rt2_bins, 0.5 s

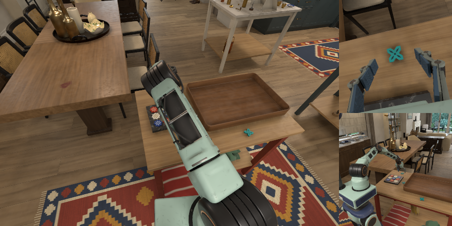R 803 108 56, 51 10 -86, 21 -98 1, 90. Base. Camera -3 129 762, 64 -5 -76, -8 -100 0

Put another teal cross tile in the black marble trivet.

0 135 129 114 127 128 128 89 128 128 128
